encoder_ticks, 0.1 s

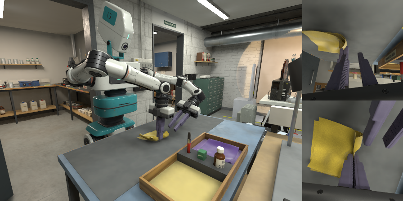R joints 102 7 -114 87 -73 70 -16, 433 1 27, -6 -1 -100, 100 0 -6, 2. L joints 75 47 -89 87 137 -57 -66, 470 66 70, -13 -82 -56, 98 -1 -21, 26. Torso joints 368. Base. Camera 892 -532 364, -68 70 -20, 72 70 -1
3213,2133,747,3043,1222,2841,1861,2,2901,2586,1031,3041,3603,1395,1295,26,368,0,0,2048

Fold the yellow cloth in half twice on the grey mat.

3219,2135,752,3044,1227,2848,1861,3,2901,2586,1031,3041,3603,1395,1295,26,368,0,0,2048
